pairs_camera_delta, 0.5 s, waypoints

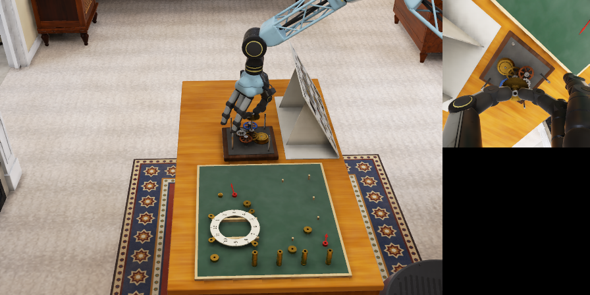R 108 -115 1903, -1 80 59, -80 35 -48, 9, tips 0 -19 158, 30 101 174, 0 13 160, -30 100 174. Camera 1205, -1 -79 -61

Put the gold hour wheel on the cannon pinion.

position x=+1 y=+4 z=+3 rotation rx=+0.2 ry=+0.0 rz=+0.1 grip=-9 thumb thumb_x=+0 thumb_y=+3 thumb_z=-1 index index_x=+0 index_y=+0 index_z=+0 middle middle_x=+0 middle_y=-4 middle_z=-2 ring ring_x=+0 ring_y=+0 ring_z=+0
